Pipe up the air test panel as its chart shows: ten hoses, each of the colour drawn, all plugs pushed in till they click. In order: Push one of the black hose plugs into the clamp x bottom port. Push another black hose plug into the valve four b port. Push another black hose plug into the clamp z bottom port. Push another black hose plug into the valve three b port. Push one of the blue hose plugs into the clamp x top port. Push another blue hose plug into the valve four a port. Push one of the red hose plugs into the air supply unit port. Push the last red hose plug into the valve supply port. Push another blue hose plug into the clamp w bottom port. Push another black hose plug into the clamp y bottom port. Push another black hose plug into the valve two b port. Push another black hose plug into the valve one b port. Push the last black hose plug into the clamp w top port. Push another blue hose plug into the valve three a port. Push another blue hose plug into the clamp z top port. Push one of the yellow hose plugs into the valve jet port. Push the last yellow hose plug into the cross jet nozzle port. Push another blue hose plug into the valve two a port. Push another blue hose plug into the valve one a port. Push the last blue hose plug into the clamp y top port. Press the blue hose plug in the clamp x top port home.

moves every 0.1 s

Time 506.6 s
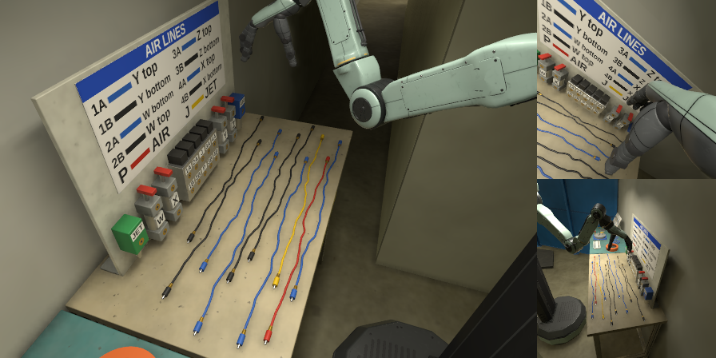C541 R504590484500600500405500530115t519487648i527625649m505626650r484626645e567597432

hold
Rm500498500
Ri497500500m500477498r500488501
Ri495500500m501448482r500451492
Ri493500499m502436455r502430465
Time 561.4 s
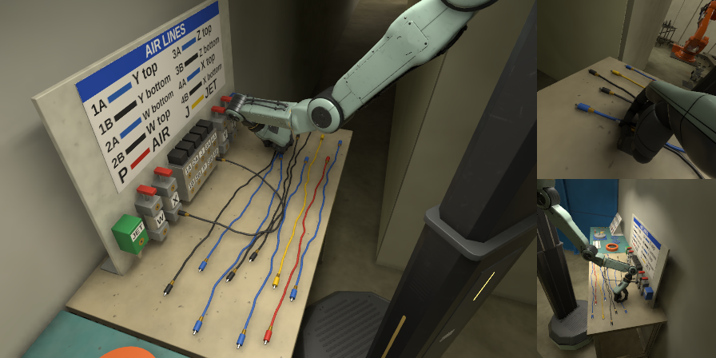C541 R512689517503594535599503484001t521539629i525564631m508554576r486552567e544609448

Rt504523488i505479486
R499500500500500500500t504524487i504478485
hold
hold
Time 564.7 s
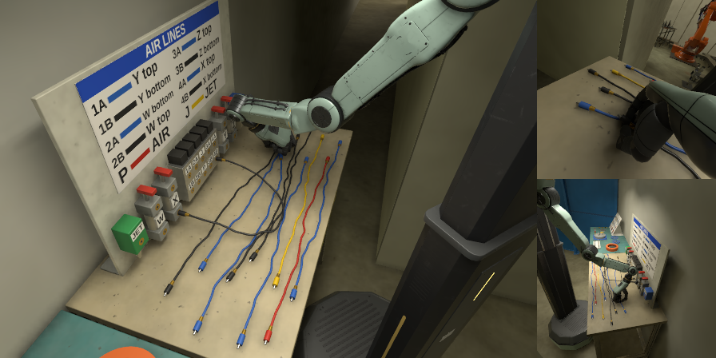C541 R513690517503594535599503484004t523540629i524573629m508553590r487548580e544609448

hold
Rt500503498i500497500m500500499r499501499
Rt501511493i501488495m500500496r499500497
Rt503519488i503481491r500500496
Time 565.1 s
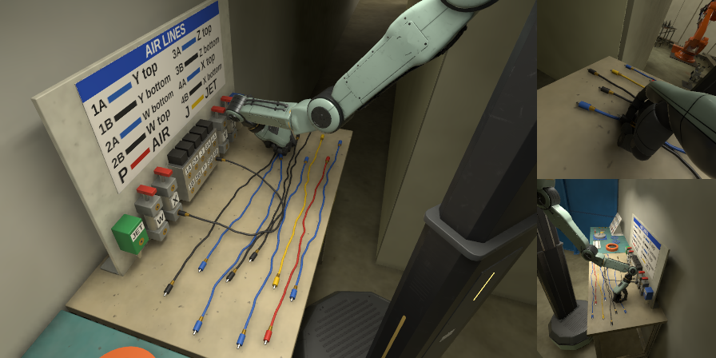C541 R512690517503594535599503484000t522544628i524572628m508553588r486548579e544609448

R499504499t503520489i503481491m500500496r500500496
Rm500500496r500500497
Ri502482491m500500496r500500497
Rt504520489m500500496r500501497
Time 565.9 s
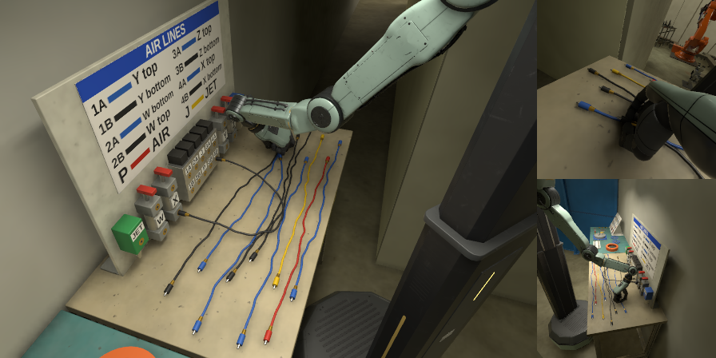C541 R512690517503594535599503484000t520545627i525570628m508553578r486550570e544609448

R499501499
R500500499
Rr500502499
R500500500t505519489
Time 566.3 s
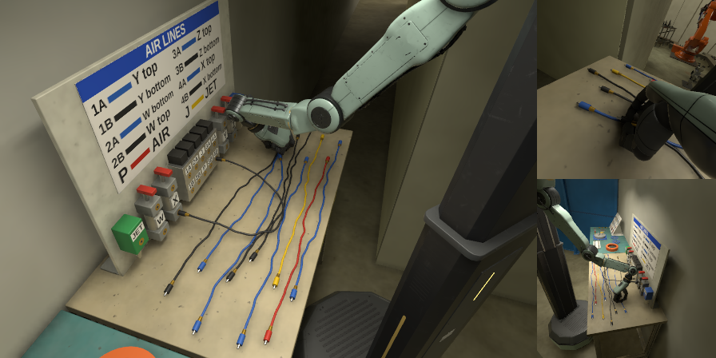C541 R512690517503594535599503484000t520545627i525570629m508554576r486551568e544609448

Rt504516492i502486493m500501499r500501498
Rt504511495i502489496m500501498r500501498
Rt503509496i501492497
Rm500499500r500500501
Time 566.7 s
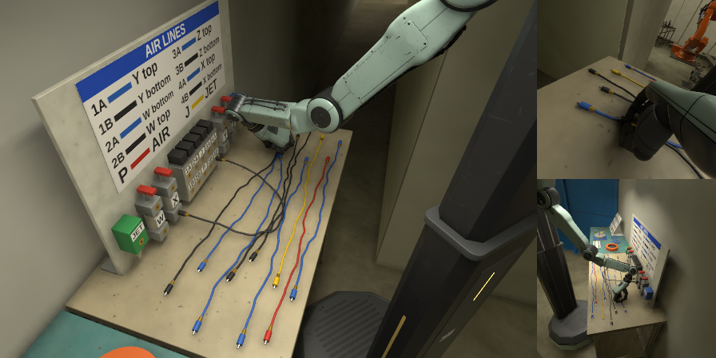C541 R512689517503594535599503484000t520544628i524571629m508555574r486553566e544609448

Rt503512494i502489495
Rt504515493i503487494
Rt504517491i503485492m500500501
R500495500t504516492
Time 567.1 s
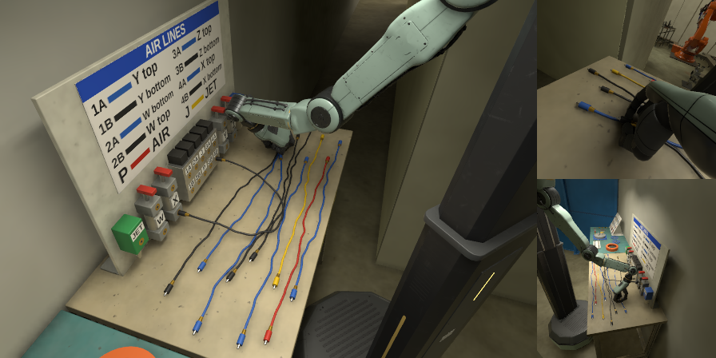C541 R512689517503594535599503484000t521545628i526570630m508554575r486552567e544609448

R500483499500498500500i502486493
R499477499500494499500t504514493i502488494
R496479500499489499500t503511495i501490496
R495484500499486499500t503513494i500488494
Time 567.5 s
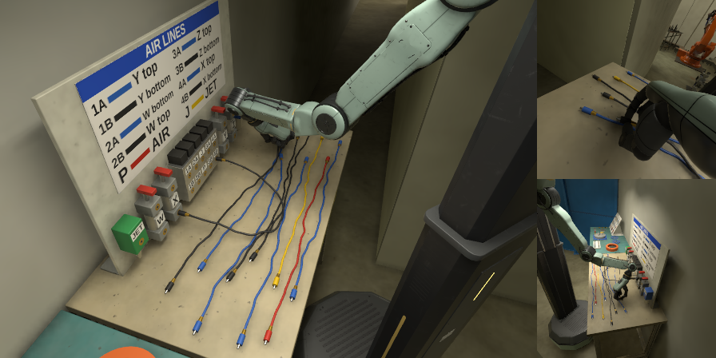C541 R511681516500594534600502493000t521545628i525571630m508554575r486552567e548613444

R495491500499484498500t504515492i502486492
R495496500499483498500t504518490i503484490
R494498499499483498500i503484491
R494498499499484498500t503513493i501488494m500501499r500500499
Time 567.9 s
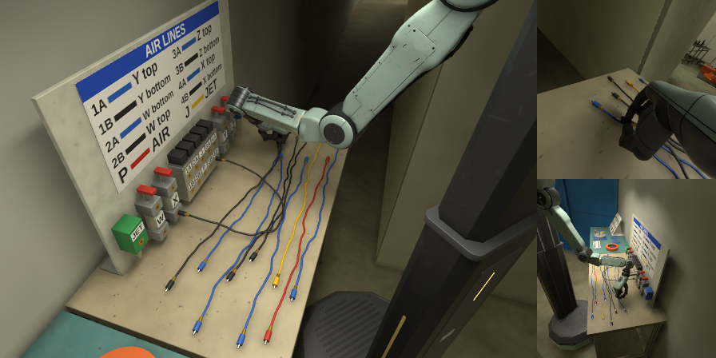C541 R508679516495595531598499518000t520545628i525570630m508554575r486552567e552616439

R495498499499484499500t503510496i501491496
R495498499500483499500
R494498498500483498500m500499500
R493497499500484498500m500499501r500500501
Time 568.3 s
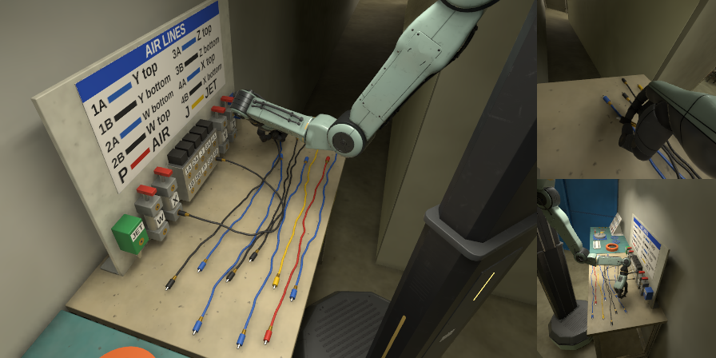C541 R506678515490596528590497543000t521544629i524571630m508555575r486552566e557619435

R493497500500484498500
R494498500500483498500
R494498500500483498500
R495498499500484499500t503512494i502490495
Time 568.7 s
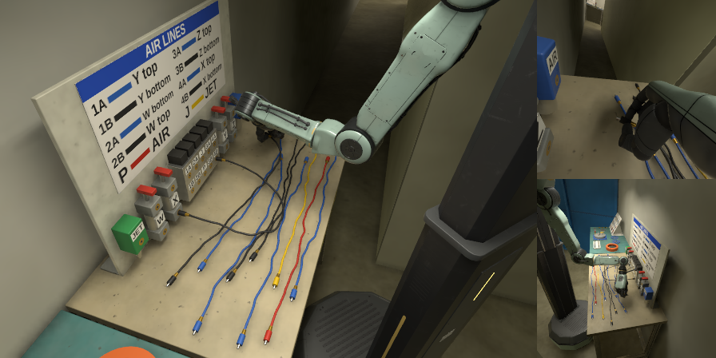C541 R502677515487596524576495564000t521544629i524571630m508554575r486552567e562621431

R495498499500484499500
R494497499500484498500
R494497499500483498500t502510495i501491496
R494499499500483498500
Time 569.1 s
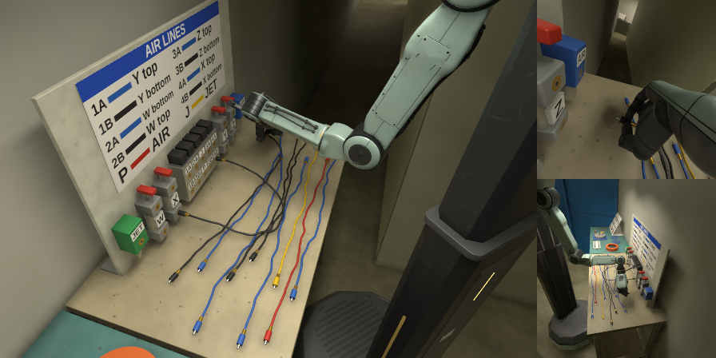C541 R500675514484597520557493582000t521544629i525571630m508554575r486552567e567623428

R493500500501484499500t502512494i501490495
R488503502501484499500t502511494i502491495
R481509504501485498500t502512494i502490495
R478513505500489499500t503514493i503488494
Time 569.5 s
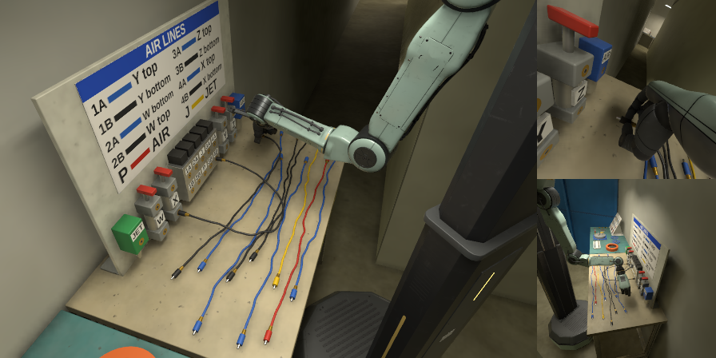C541 R494677514482597517536490593000t521544628i524571630m508554575r486552567e568624427

R480514506500494500500t503516491i503486492
R486510505t503518490i502484491
Rt504519488i502482489
Rt505521487i504480488
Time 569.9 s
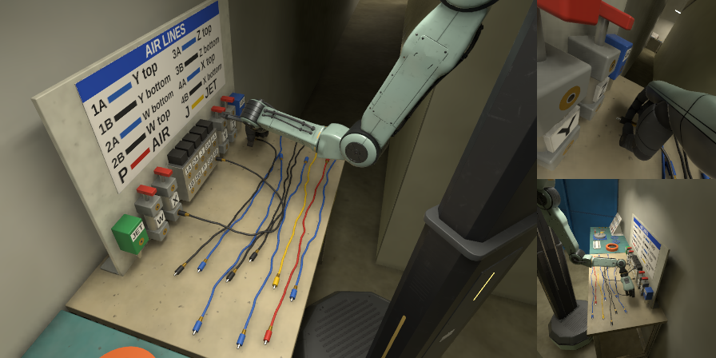C541 R488682516482597516531490595000t520545628i524570630m508554575r486552567e564622430

Rt505520488i504482489
R500500500t504515492i503485492m500501499r500500499
Rt503511495i502489495m500501498r500501498
Rt503509496i502491496m500500499r500500499
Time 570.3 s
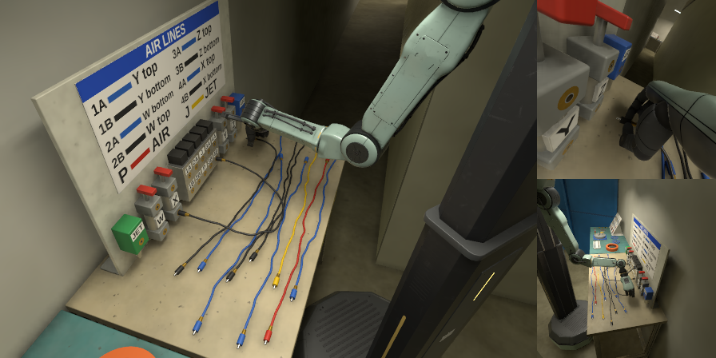C541 R488682516482597516531490595000t520545628i524570630m508555575r486553566e564622430

hold
Rm500500501r500499501
hold
hold
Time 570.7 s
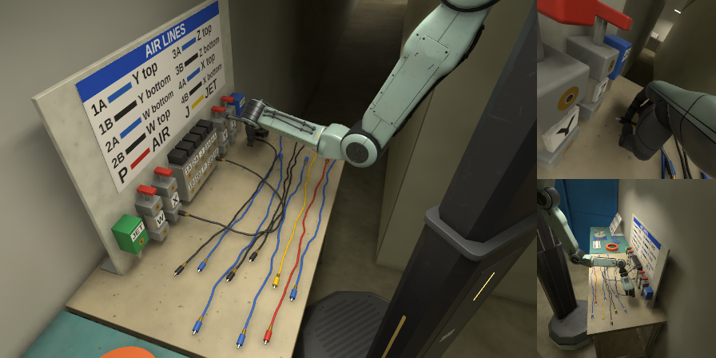C541 R488682516482597516531490595000t520544628i525571630m508555575r486552567e564622430

R491499501501502503500
R483498503502504506500
R481498503502505505500
R483499503501504504500t502512493i501489494m500499501
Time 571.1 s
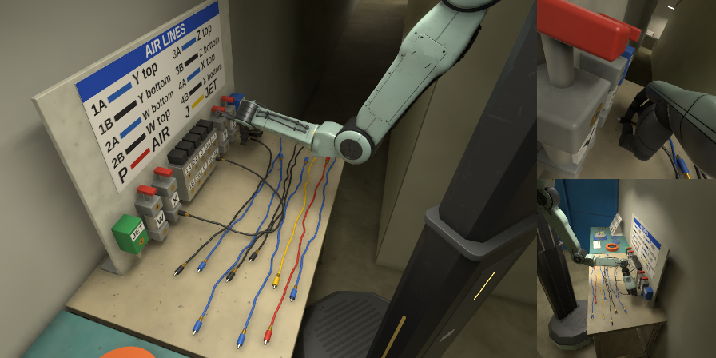C541 R481681517476595519537491592000t520544628i525571630m508555575r486552567e561621431

R486498503t503515492i502487493
R491499503t503517491i503485492
R493499502t503516491
R494500501t503511494i501489494m500501499r500501499
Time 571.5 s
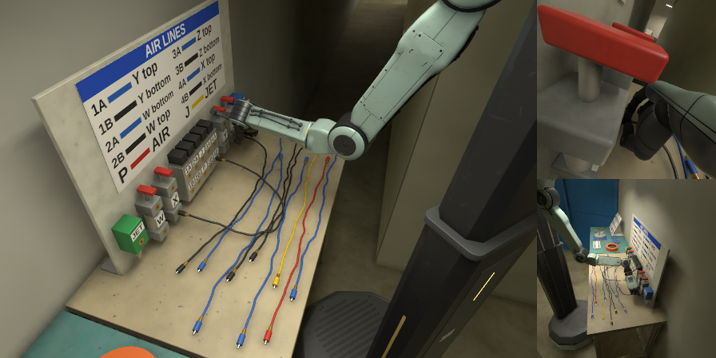C541 R477681518475595519538491592000t518546627i527570630m508554576r486552567e557619433

R494499501
Rt505513494i500487493r500500501
Rt506516492i502485492
Rt507518490i503483490m500499501
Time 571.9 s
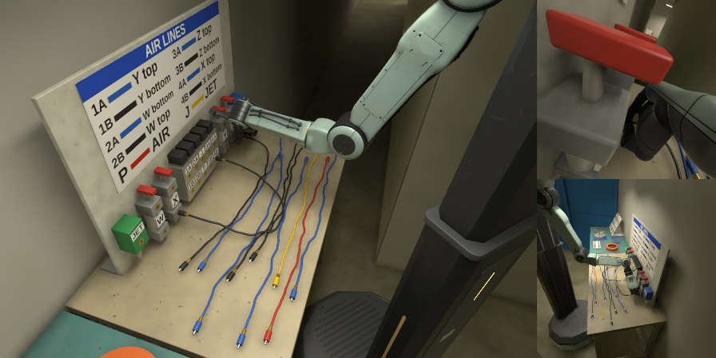C541 R477681518475595519538491592000t517545627i524570630m508555575r486552567e556619433

R497499501t508521488i504480488
R502499499501498503500
R506499497502496505500
R505500498502496505500t507519489i502481489
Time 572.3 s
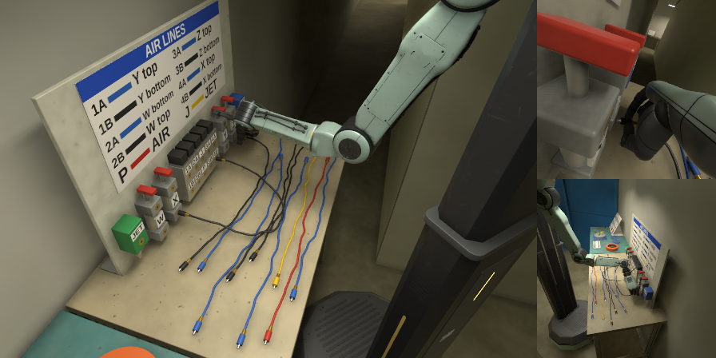C541 R478680518470593520535491593000t518546627i526570630m508554576r486552568e560621431

R500500500502497504500t507517491i502483491m500500499r500500499
R495500502501498502500t506513494i501487494m500501498
R493500502t505509496i499491496
R494499502
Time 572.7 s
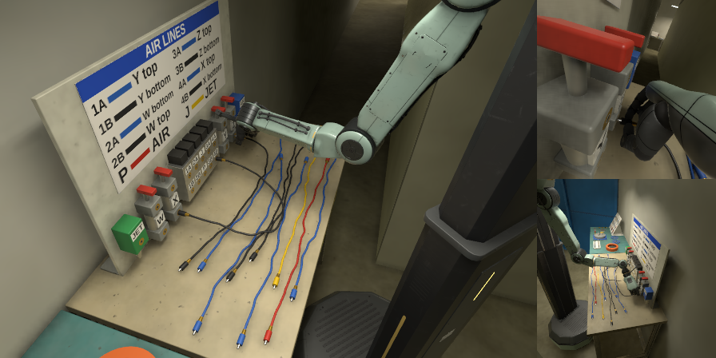C541 R477681518467592520533491594000t518545628i524570630m508555574r486552567e561621431

Rt506512494i502489494m500500501
R496499501t507515493i503487493
Rt507517491i503485491
R497500501500500501500t508520489i503482489r500500501
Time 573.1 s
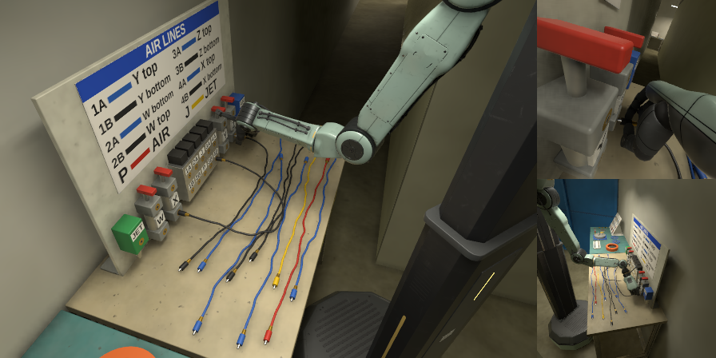C541 R477680518466592520533491594000t518545627i524570630m508555575r486552567e561621431

R502500499501498503500t508522488i504480488
R506500498502496505500i504480488
R505500498502496505500t507520489i504482489
R501499500501497504500t506516492i503485492m500500499r500500499
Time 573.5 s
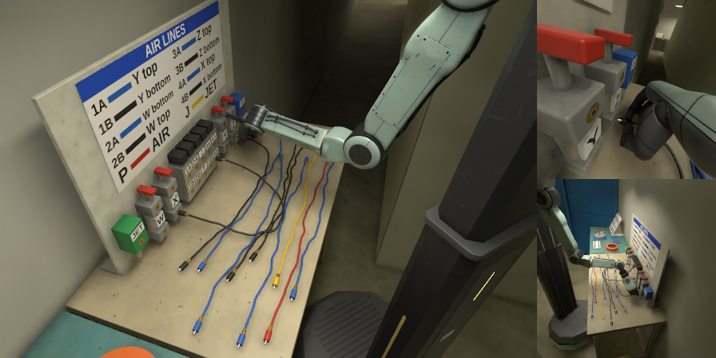C541 R478680517459589520529491595000t519545628i524570630m508555575r486552567e566623428

R496500502501498502500t506512494i502489494r500501498
R493500503t505510496i502491496
R494500502r499500500
Rt505513494i502488494m500500501r500499501
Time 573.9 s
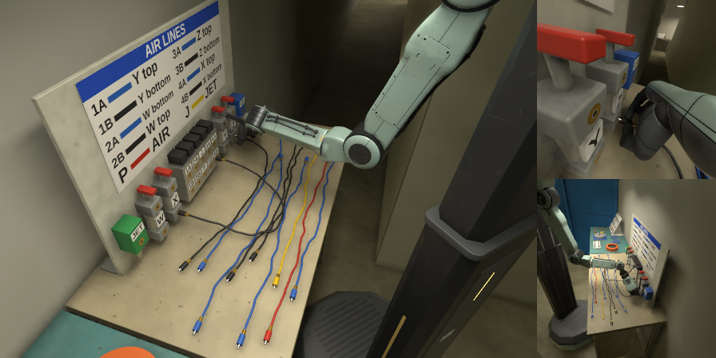C541 R477680518458588520528491596000t519545628i525570630m508555574r486552566e566623429

Rt505515492i502486492
Rt506517491i503484491
R497499500t506520489i504481489
R503499498t507521487i503479487
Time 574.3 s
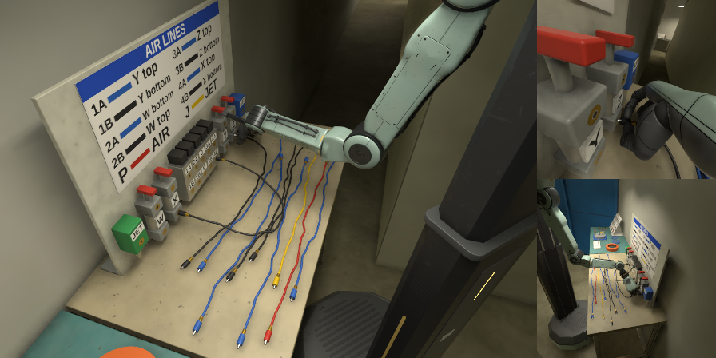C541 R476680518458588521528491596000t519546628i527570630m508555575r486552567e566623429

R510499496t507521488
R515500496499501497500t507520489i502481489
R516500497498501494500t506516492i503485492m500500499r500501499
R515501498497502491500t505512494i501489494
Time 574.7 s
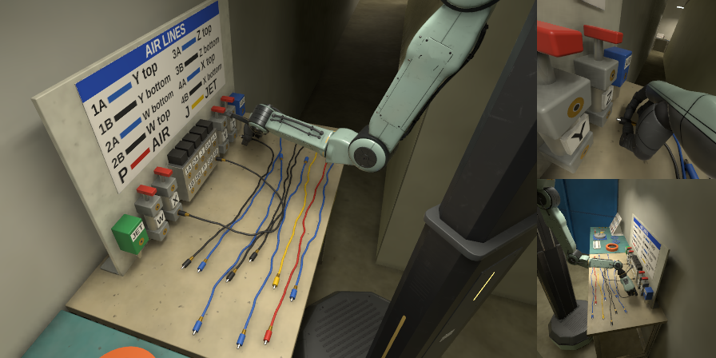C541 R483680517463591519528491596000t520546628i528570630m508555575r486552566e569624427

R512501499496502488500t504509496i499491495
R510500499496502487500t505511495i499489494
R510500498497502489500t504513493i502487493m500500501r500499501
R506500499498502493500t504510495i502490495
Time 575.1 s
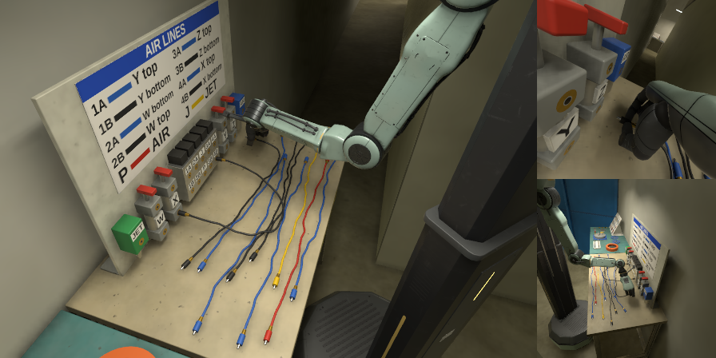C541 R488681516480597516530491595000t521545628i524571630m508555575r486552566e566623429

Rt503510495
hold
hold
hold
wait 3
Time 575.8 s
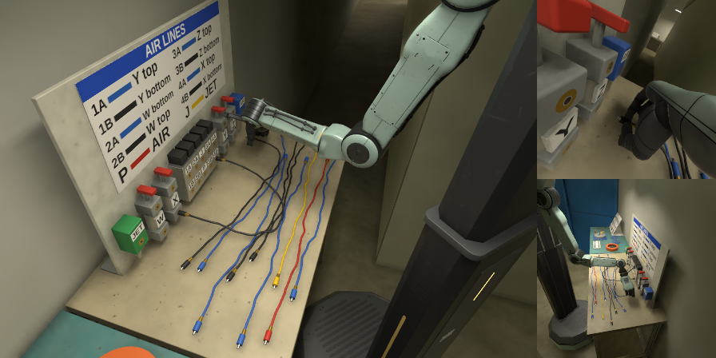C541 R488681516481597515530491595000t522545628i525571631m508555575r486552567e565623429

R492499501501499503500
R483499502502498506500
R481500503502499506500
R482500503501499505500
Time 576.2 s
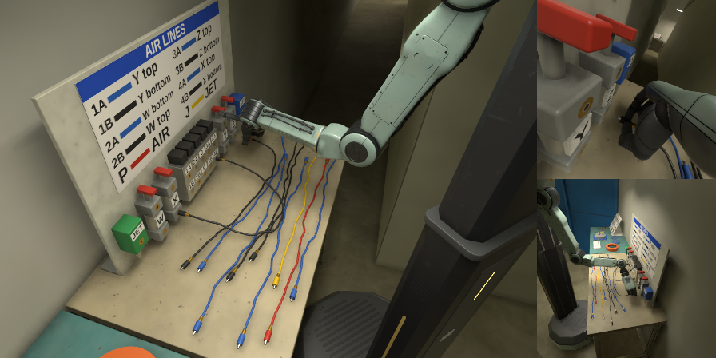C541 R482681517474595517529491595000t522545628i525571631m508555575r486552567e563622430

R486499503t502510495
R491499502
R493499502
R494500502
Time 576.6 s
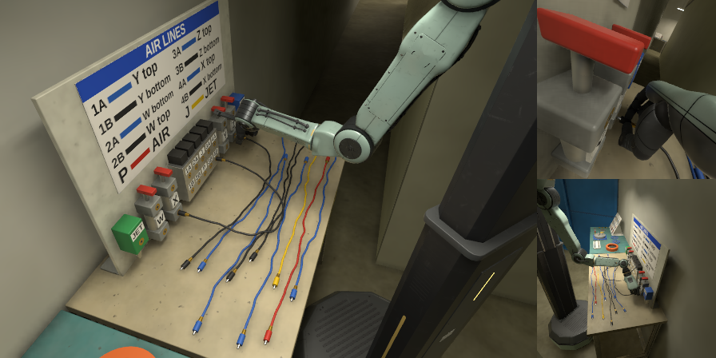C541 R477680518472595517529491595000t521545628i525571631m508555575r486552567e560621432

R495500502t502511495i502488494
Rt503513494i502486492
R496499501t504515492i503484490
Rt505517491i504482489
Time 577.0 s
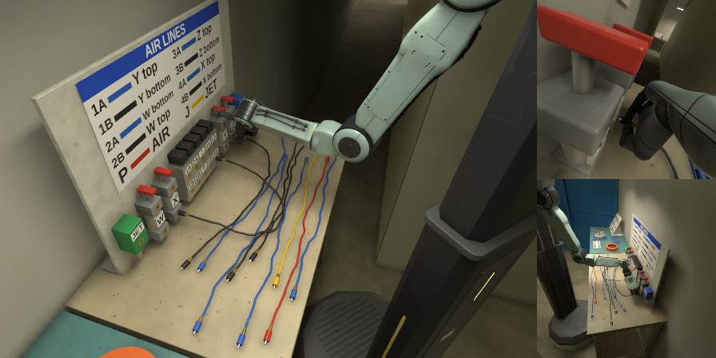C541 R477681518472595517529491595000t519546628i525571630m508555575r486552567e560621432

R497499500t506520489i504480487
R501499499500502497500t506521488i503479486
R506499498499504495500
R504500498498504495500t505519490i504480488
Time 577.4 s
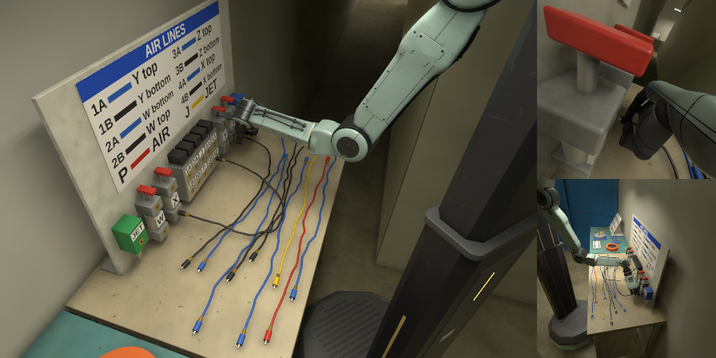C541 R478680518476595517532491594000t520546628i525571630m508555575r486552567e559620432

R499500500498503496500t504515492i502484490m500500499r500501499
R495500502499502497500t504511495i502487493
R493500502t503508496i499490494
R495499501m500500501r500500501
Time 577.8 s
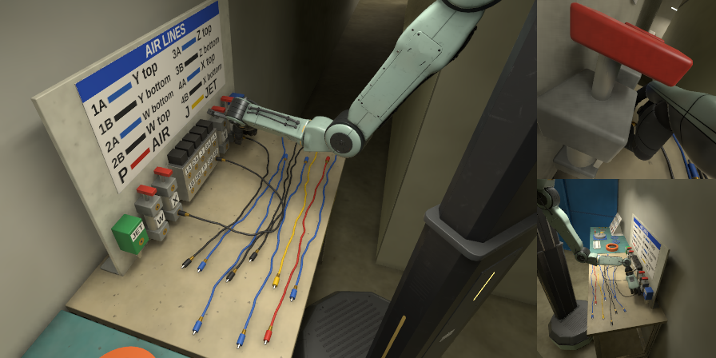C541 R477681518481597517534491593000t518545628i527570630m508555574r486553566e554618434

Rt506511495i500488493
Rt507515494i503486492
Rt507517492i503484490
Rt507519491i503482489
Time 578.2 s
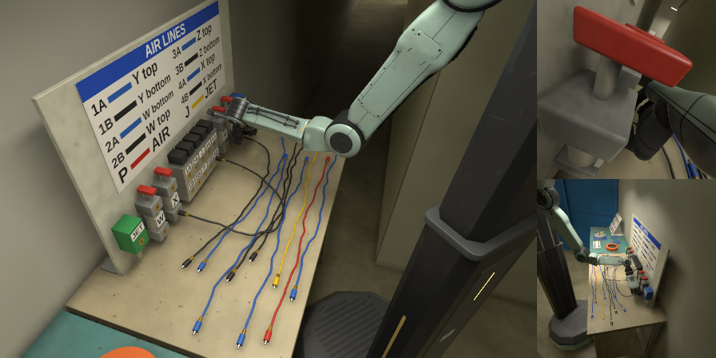C541 R477681518481597517534491593000t519546628i529570630m508555575r486552567e554618434

Rt507520489i500481487r500499500
Rt508520488i500480487
hold
Ri505479486
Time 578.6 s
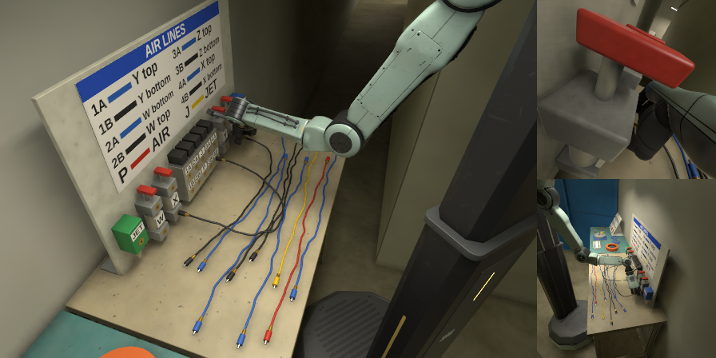C541 R477680518481597517534491593000t518546628i524570631m508555575r486552567e554618434

R496500502500501500500
R493500502500502501500
R491499503501503502500
R488499504501504502500
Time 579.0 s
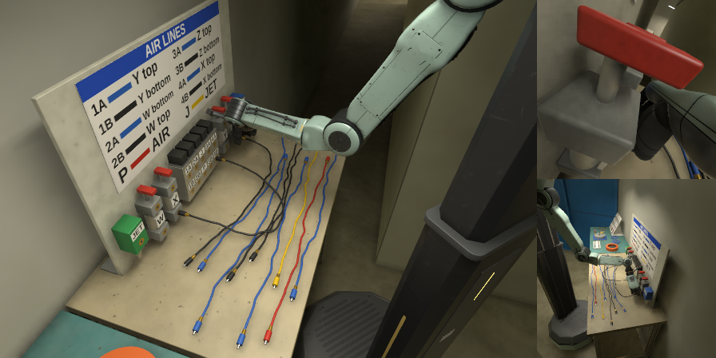C541 R477681518480596518537491592000t517546627i524570631m508555575r486552567e553618435

R487498504501503502500
hold
R489498502500500500500
R489497501
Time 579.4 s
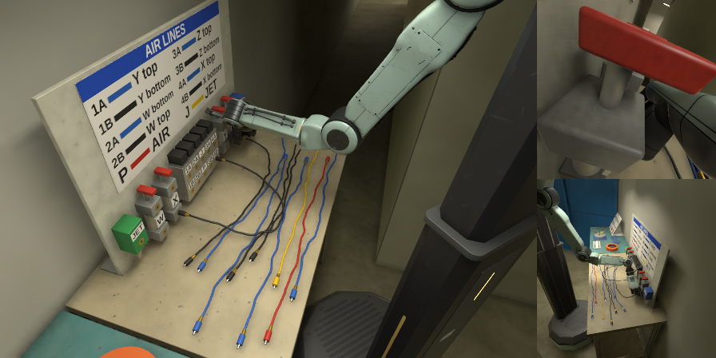C541 R476681519479596519541491591000t515547627i524570631m508555575r486552567e552617435

R489497501
hold
R492497501t510516491i504483489
R496497500t509512494i503487492m500500499r500501499
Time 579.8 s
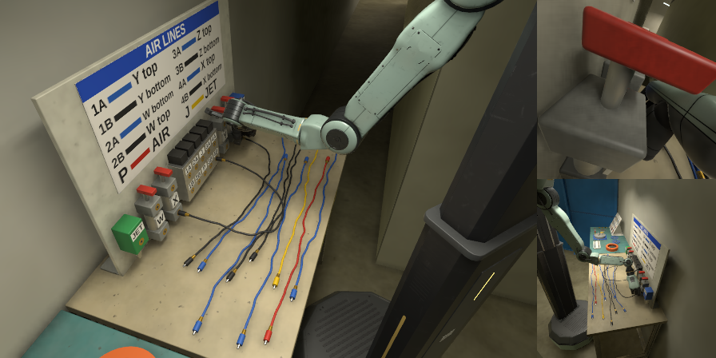C541 R476681519479596519541491591000t515547627i524570631m508555575r486552567e552617435

R498498500t509508497i502491495
R498498500t508505498i501493496
R498498500500499500500t507504499i501495497
R499499500500497500500t506503499i501496498m500500501r500499501
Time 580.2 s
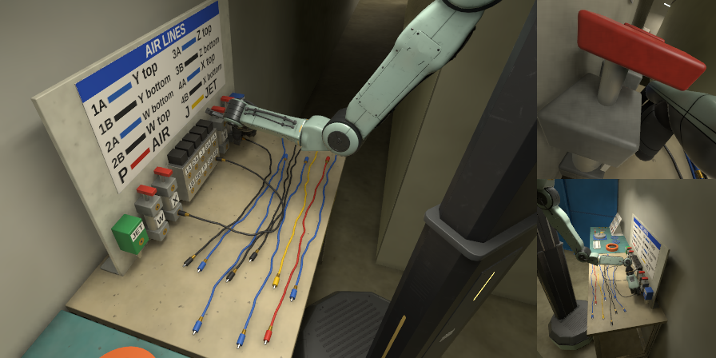C541 R476681518479596518540491591000t517545628i524571631m508555574r486552566e553618435

R501500502500496500500t505503499
R504499502500496500500t504503499i500497498m500499502r500499502
R506499501500496500500t503503499m500499502r500499502
R507500500500496500500t502502499i500498499m500499503r500499503
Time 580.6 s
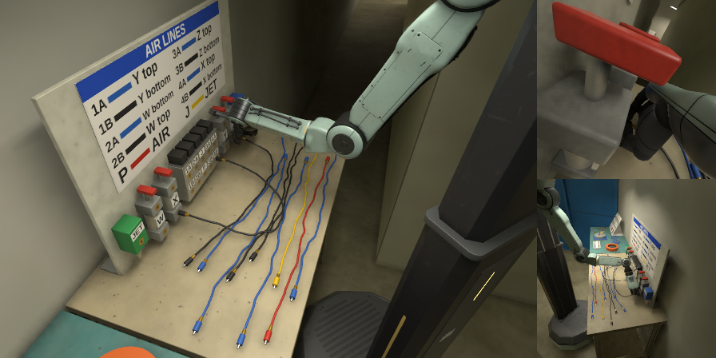C541 R478681518478596517534491594000t520544628i524571631m508554576r486551568e556619434

R506500500500496500500m500499504r500499503
R505500499500497500500m500499504r500499503
R503500499
hold
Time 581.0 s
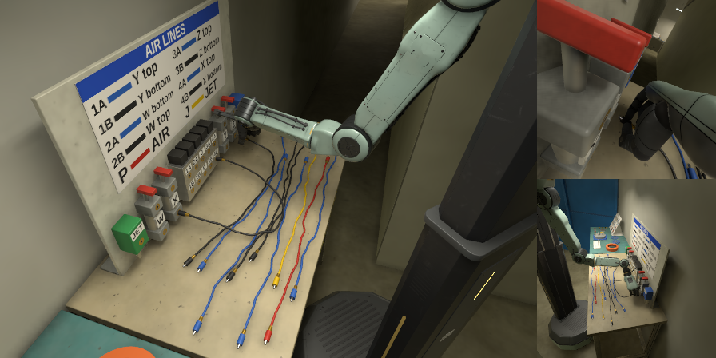C541 R480681518477596516530491595000t521544628i524571631m508553581r486550572e559620432

Rm500500501r500500501
hold
Rm500500501r500500501
Rm500500501r500500501
hold
Rt500505498i501496498m500500501
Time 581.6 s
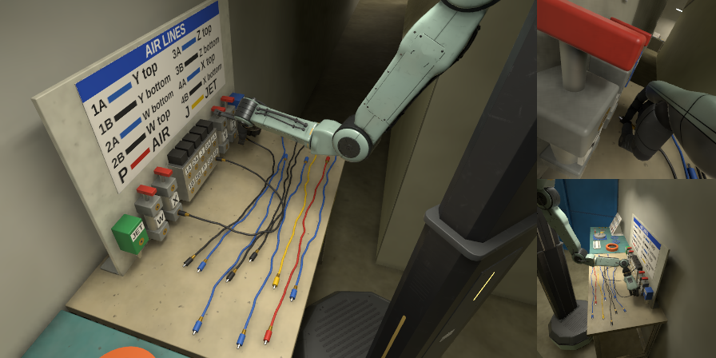C541 R480681518477596516530491595000t521544628i524571631m508552582r486550573e560620432

Rt500508496i501492496m500500499r500500499
Rt501511495i502490495m500501497r500501497
Ri502490495m500500496
Rm500500496r500501497
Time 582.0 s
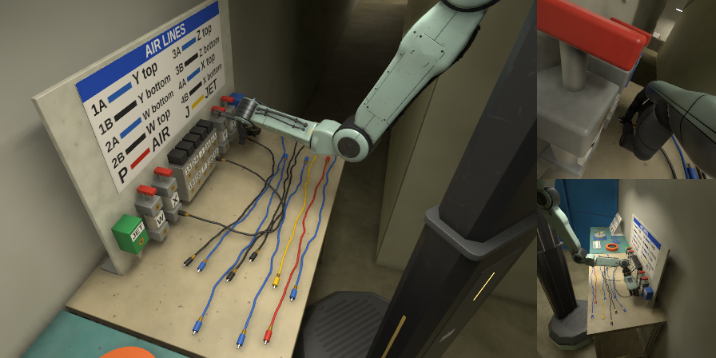C541 R480681518477596516530491595000t520545628i525571631m508553580r486551571e560620432

Rt501510495m500500497r500501497
Rm500501498
R504502499499499503500
R511507497498499508500
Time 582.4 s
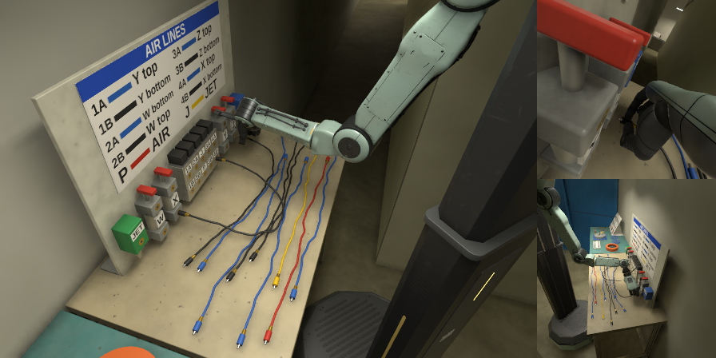C541 R480681518475596515530492595000t519546628i525571631m508554577r486552568e561621432

R516510496497499512500t502510495i501489494m500500499
R517512497497500514500r500500499
R513513497498500511500
R506514498499500506500t502509496
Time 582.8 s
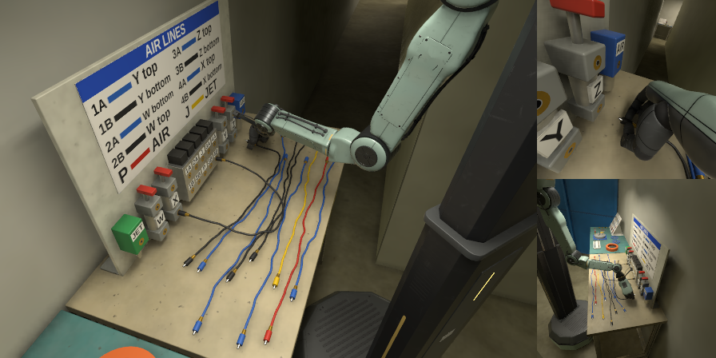C541 R486686516459591511530502595000t518546628i524571631m508554576r486552567e571624427

R501511499
hold
hold
hold
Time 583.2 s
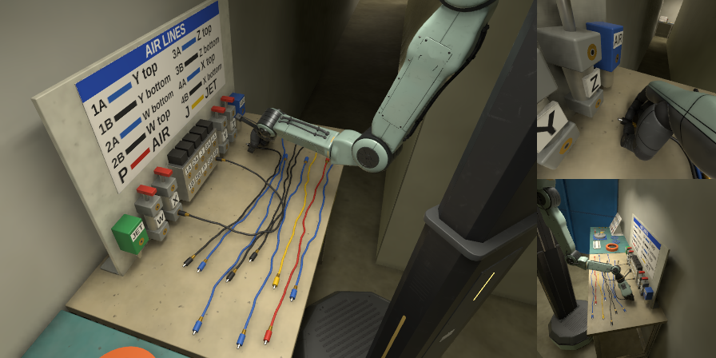C541 R487689516457590511530503595000t518546628i524571631m508554576r486552567e572624427

R500501500
R500501500t501506497i502493496
Rt500502499i500498499
Rt500499500i500501500
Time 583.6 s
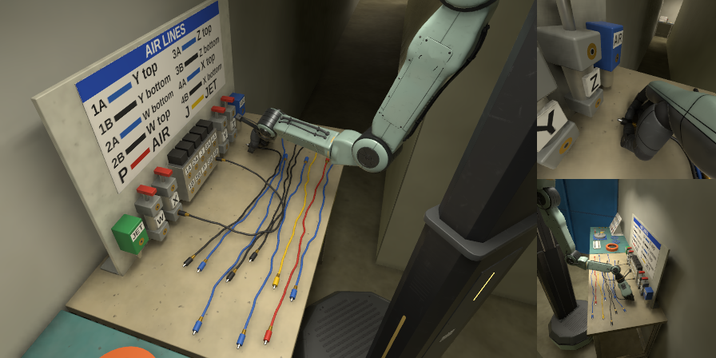C541 R487689516457590511530503595000t518545628i525571631m508554576r486552567e572624427

hold
Rt501499500i500501500
Ri500501500
Rt500497500i499503500
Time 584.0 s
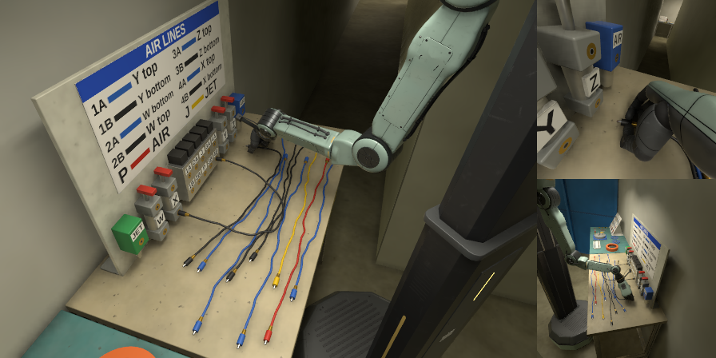C541 R487689516457590511530503595000t518544628i524573631m508554576r486552567e572624427

hold
hold
hold
hold
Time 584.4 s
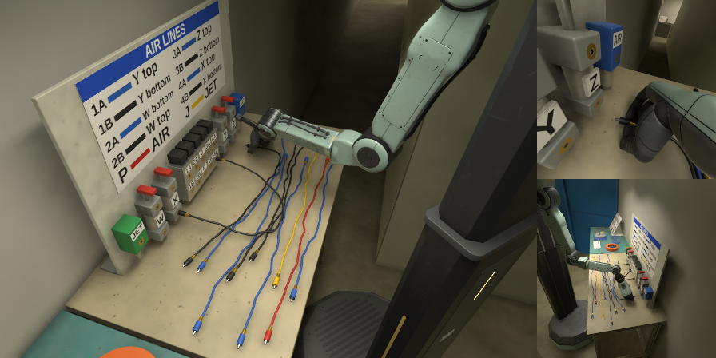C541 R487689516457590511530503595004t518541628i523575631m508554576r486552567e572624427

hold
hold
R501501500
R502502500
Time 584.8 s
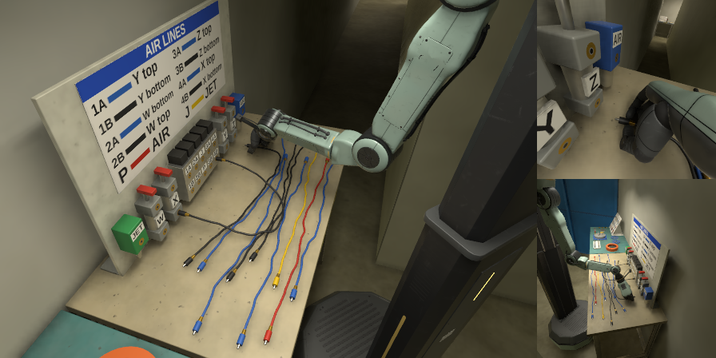C541 R487689516457590511530503595004t518541628i523576631m508554576r486552567e572624427

R502503499
R501502499
hold
R500501500
